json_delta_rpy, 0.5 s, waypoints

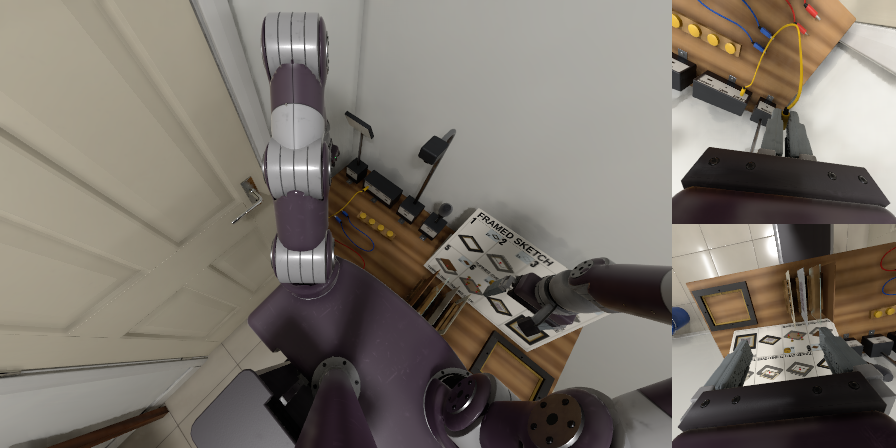R 321 -199 333, 0 0 -100, 0 100 0, 94. L 374 440 259, 24 9 -97, -34 94 0, 10. Base. Camera -12 43 927, 33 30 -90, 67 -74 0

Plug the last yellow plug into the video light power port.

{"right": {"position": {"x": 0.1, "y": -0.1, "z": -0.1}, "rotation": {"roll": 0.1, "pitch": 0.0, "yaw": 0.0}}, "left": {"position": {"x": 64.3, "y": 14.6, "z": -128.3}, "rotation": {"roll": 0.0, "pitch": 0.2, "yaw": -25.5}, "grip": 0.00}, "base": {"forward": 0.0, "left": 0.1, "turn_left": 0.0}}
